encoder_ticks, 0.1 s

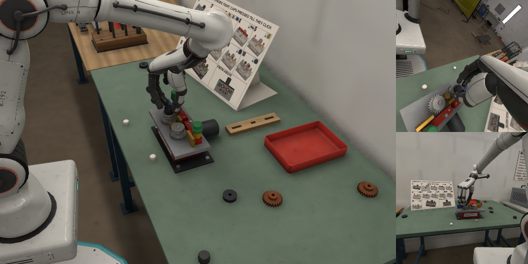R joints -13 16 97 -1 106 -160, 473 205 130, 1 1 -100, -66 75 0, 26, tips 21 43 177, 34 91 178, 9 90 178, -14 57 94, -30 55 85. Torso joints 392. Base. Camera 358 -676 755, 17 75 -64, 98 -22 0
1904,2225,3151,2037,3251,231,26,21,43,177,34,91,178,9,90,178,-14,57,94,-30,55,85,392,0,0,2048

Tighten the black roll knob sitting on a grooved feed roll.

1895,2246,3132,2005,3283,191,24,21,45,177,34,91,178,9,89,178,-14,57,94,-30,56,84,392,0,0,2048
